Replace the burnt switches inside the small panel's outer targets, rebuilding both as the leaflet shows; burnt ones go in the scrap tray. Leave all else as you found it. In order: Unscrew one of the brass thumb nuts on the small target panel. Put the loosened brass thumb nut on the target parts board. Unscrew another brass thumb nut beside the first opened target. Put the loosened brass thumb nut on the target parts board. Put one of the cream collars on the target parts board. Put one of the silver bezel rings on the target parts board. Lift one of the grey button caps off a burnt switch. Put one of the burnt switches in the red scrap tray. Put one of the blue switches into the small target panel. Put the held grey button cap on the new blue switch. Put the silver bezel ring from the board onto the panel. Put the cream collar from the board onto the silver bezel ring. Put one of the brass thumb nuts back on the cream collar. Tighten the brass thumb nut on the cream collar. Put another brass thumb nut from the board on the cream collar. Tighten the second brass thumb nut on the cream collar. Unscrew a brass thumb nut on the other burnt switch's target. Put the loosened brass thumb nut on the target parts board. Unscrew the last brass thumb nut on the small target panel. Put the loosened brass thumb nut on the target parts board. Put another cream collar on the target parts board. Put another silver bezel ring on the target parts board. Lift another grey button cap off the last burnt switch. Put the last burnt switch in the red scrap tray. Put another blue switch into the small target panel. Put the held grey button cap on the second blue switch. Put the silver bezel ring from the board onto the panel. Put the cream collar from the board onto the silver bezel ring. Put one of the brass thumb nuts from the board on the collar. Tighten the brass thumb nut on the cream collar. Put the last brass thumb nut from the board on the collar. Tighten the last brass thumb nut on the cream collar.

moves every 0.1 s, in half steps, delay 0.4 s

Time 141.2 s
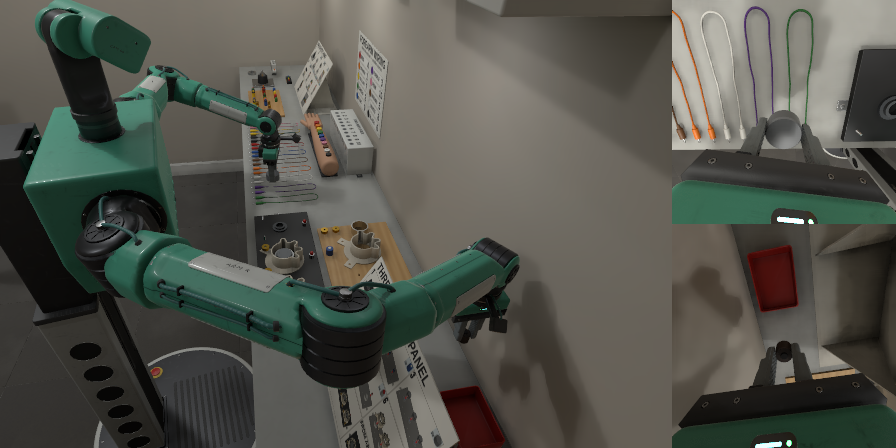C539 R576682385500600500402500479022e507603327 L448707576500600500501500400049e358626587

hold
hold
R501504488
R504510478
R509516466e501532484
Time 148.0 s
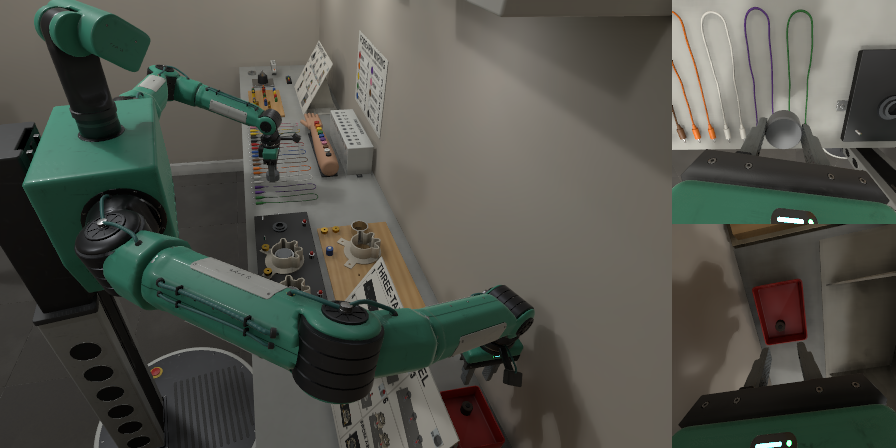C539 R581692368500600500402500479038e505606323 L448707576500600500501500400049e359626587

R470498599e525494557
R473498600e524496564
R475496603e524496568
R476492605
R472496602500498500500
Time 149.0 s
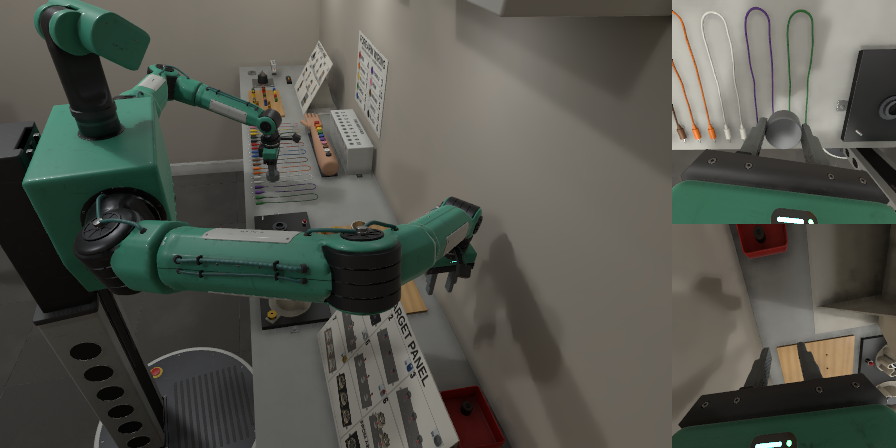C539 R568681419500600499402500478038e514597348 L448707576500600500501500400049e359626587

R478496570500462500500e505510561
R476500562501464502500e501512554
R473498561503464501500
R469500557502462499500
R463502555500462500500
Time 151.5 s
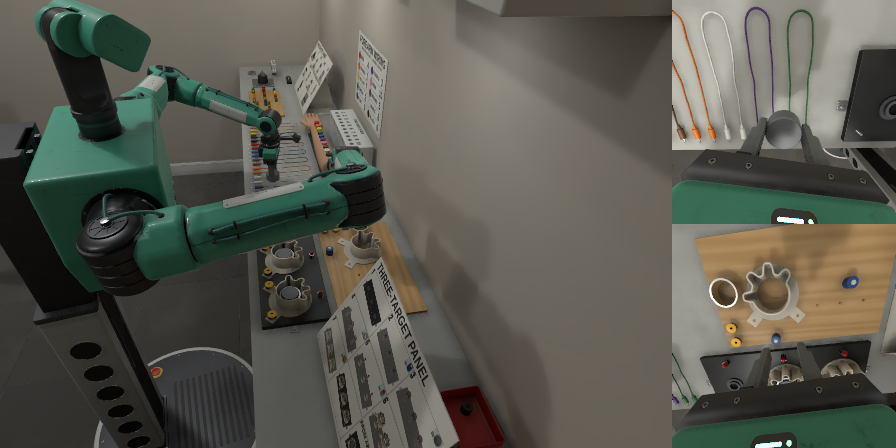C539 R509694491500600500534500406038e512607405 L448707577500600500501500400049e359626587

R500544496500500500500
R499532494
R500514496
hold
hold
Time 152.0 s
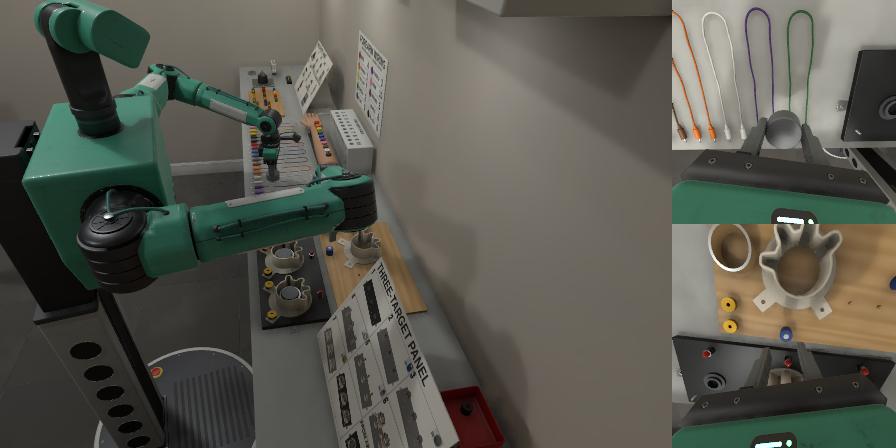C539 R502709495500600500549501413038e511615410 L448707577500600500501500400049e359625587

hold
hold
hold
R501496497
hold
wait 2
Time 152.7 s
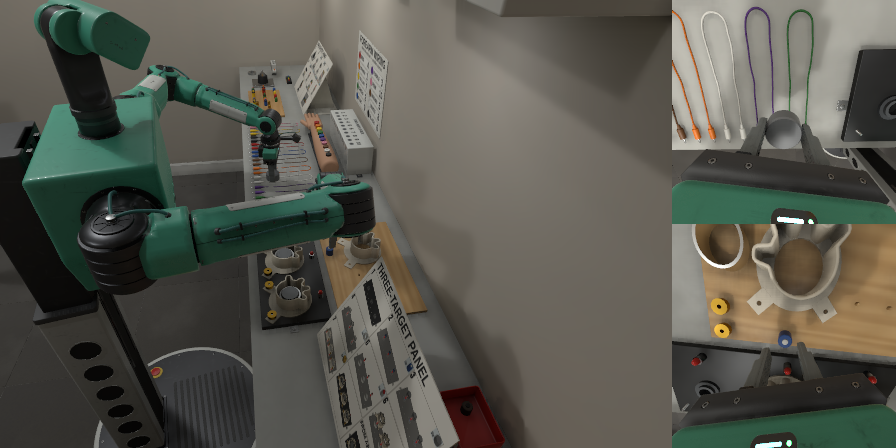C539 R502714494500600500549500413038e510619410 L448707577500600500501500400049e359626587

R501510497
R501522497
R503528496
R504530498
R499528498
R496524497
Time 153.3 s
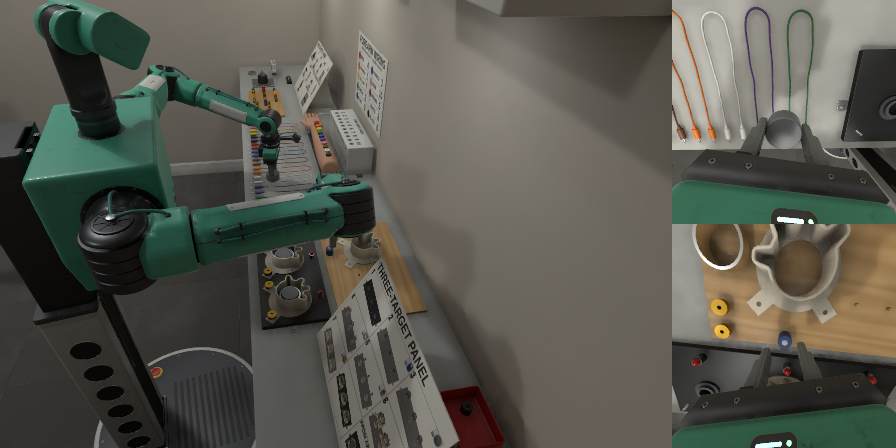C539 R502716494500600500549500413038e510620410 L448707576500600500501500400049e359626587

R495514496
hold
hold
R499496498500500500462
hold
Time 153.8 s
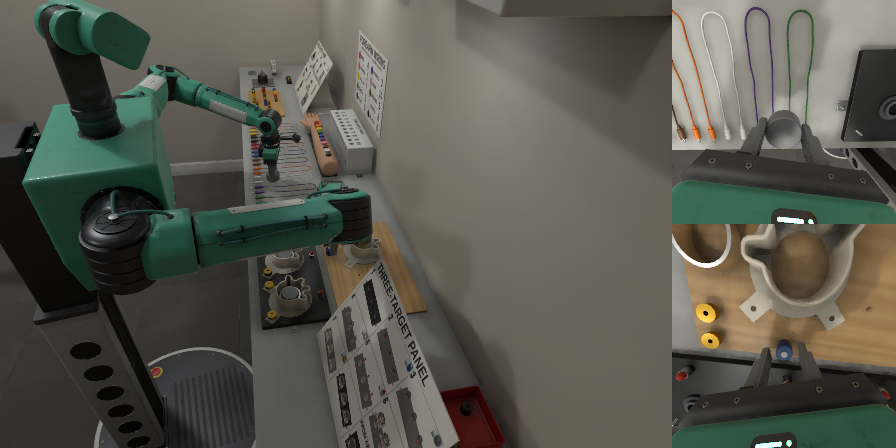C539 R503723494499600500549500413038e510624411 L448707576500600500501500400049e359626587

hold
hold
hold
hold
R499484498
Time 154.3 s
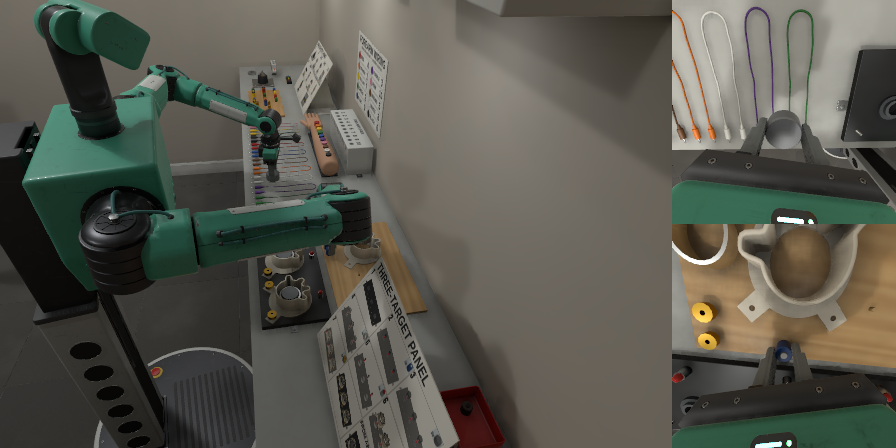C539 R502723494499600500549500413022e510625411 L448707576500600500501500400049e359626587

R500468500
R500452500
R496442500
R482434509e499458507
R463434519
R443454534
R429476546
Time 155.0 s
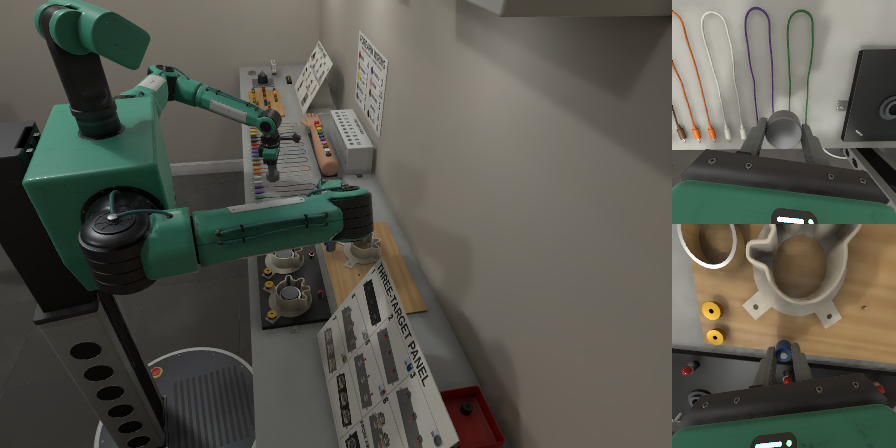C539 R503718494500600500549500413022e510621411 L448707576500600500501500400049e359626587

R426490548
R426494548
R426498548
R426498548
R423498551
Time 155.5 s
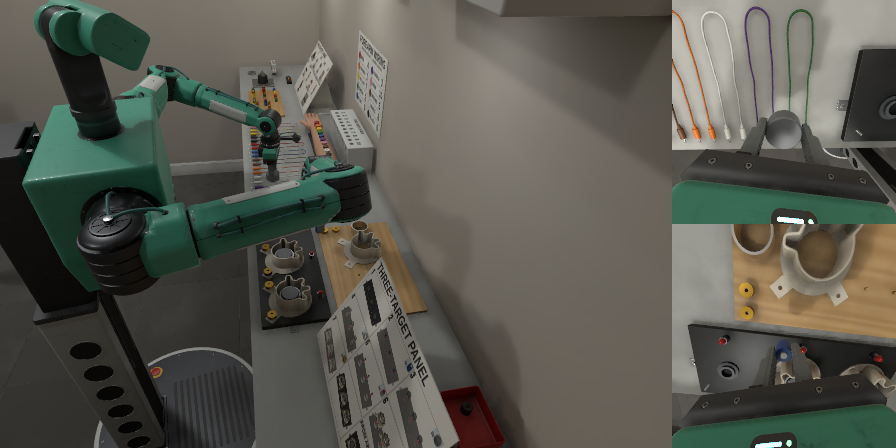C539 R492705502500600500549500413022e507613417 L448707576500600500501500400049e359626587

R420500550502500499500
R425516546
R434532539e455540548
R459548521e470560529
R480554506e483560511
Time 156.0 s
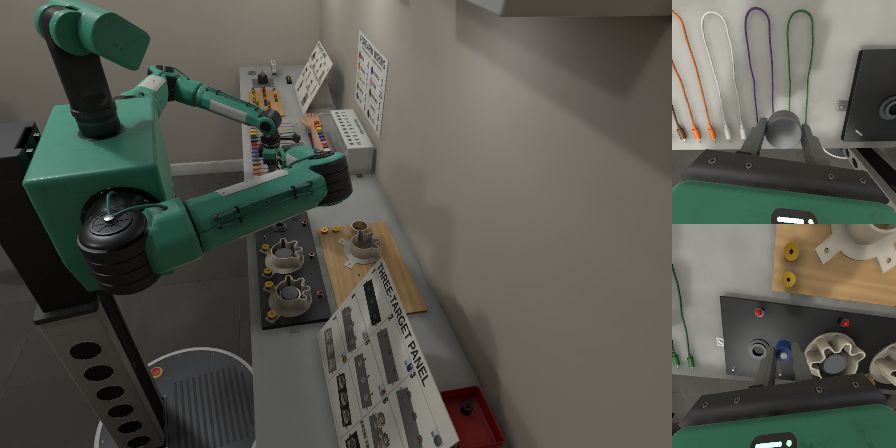C539 R472704515500600500549500413022e498615432 L448707576500600500501500400049e359626587

R497546499e492556502
R502530499e494548497
R501518497e496534497
hold
hold
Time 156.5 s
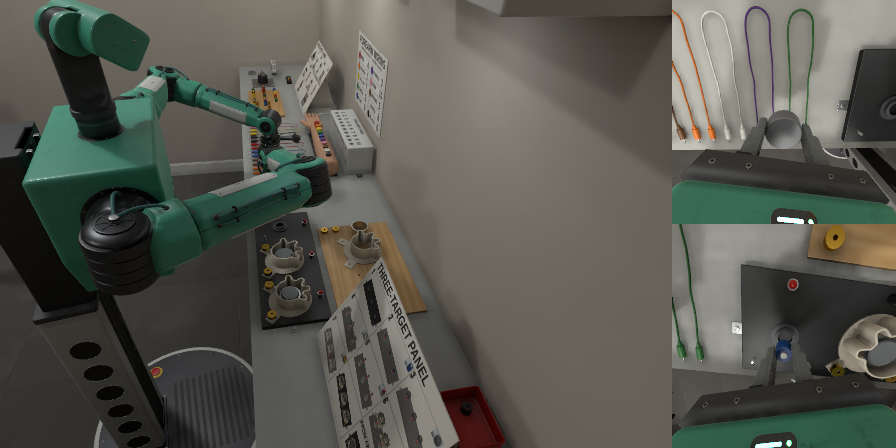C539 R458714524500600500549500413022e489626442 L448707577500600500501500400049e359627587

hold
R502498495
R503500494
R504500495
R504500495
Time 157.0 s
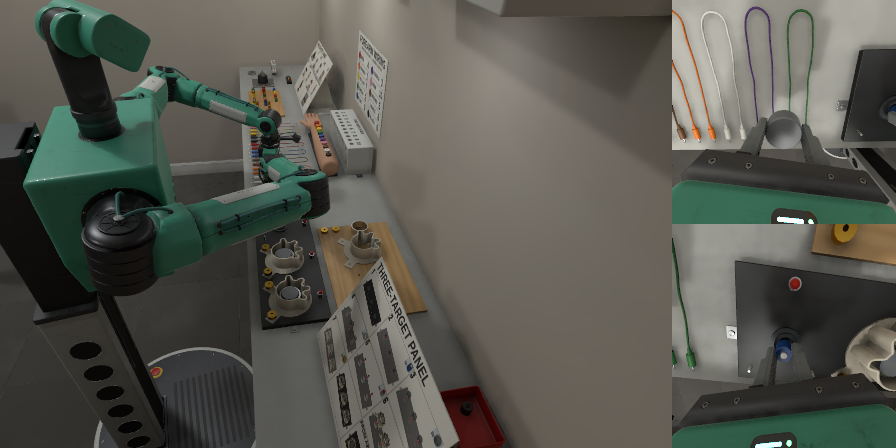C539 R458719524500600500549500413022e488632441 L448707577500600500501500400049e359627587

hold
hold
R498498496
hold
hold
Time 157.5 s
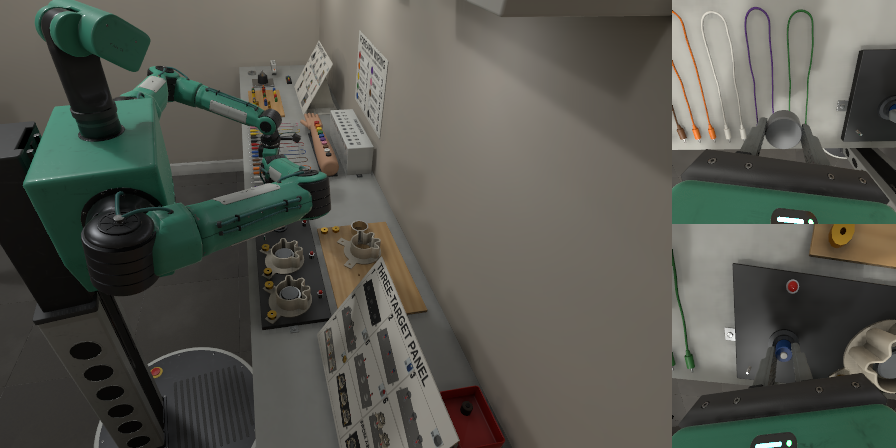C539 R459719524500600500549500413022e489632441 L448707577500600500501500400049e359627587

R499500498
R496502497
R496502497
hold
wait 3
R501500497
